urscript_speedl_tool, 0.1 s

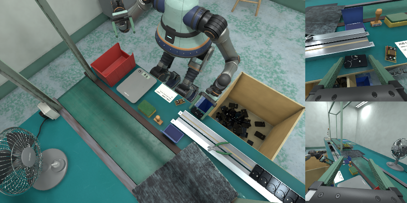R -199 647 726, 26 7 -96, -97 -1 -26, 80. L 168 949 396, -58 65 -50, -66 -1 75, 80. Camera 964, -8 89 45, 100 9 0

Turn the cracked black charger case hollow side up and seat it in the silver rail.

speedl(in_tool([0.000, 0.000, 0.000, 0.00, 0.00, 0.00]), a=5) # right
rq_move(0) # right
speedl(in_tool([0.000, 0.000, 0.000, 0.00, 0.00, 0.00]), a=5) # left
rq_move(128) # left
